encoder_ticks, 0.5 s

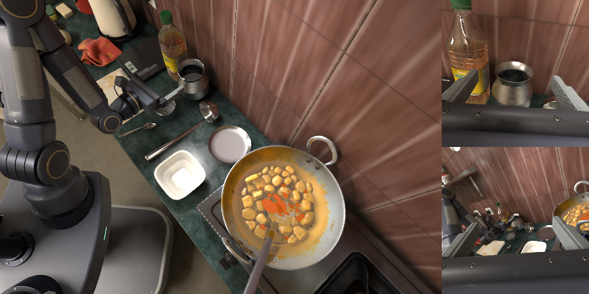R joints -7 -7 -9 123 72 69 84, 348 -61 427, 21 97 -7, 92 -22 -33, 110. L joints 83 26 32 146 -3 -86 155, 306 523 179, 60 78 -15, 79 -61 0, 110. Torso joints 530. Camera 520 28 841, -4 39 -92, 100 8 0
1963,1970,1943,3449,2866,2838,3003,110,2991,2347,2408,3713,2012,1071,3811,110,530

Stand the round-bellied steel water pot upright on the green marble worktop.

done
